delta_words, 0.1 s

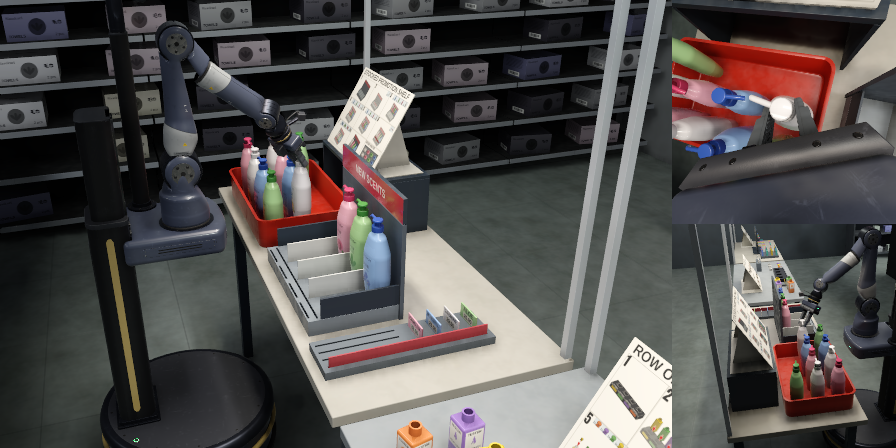R -122 764 2090, 39 82 41, 73 0 -69, 31. Base. Camera 1799, 0 43 90, 100 1 0

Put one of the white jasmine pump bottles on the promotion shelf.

R up 49 tipright 1 close 15 B500500500
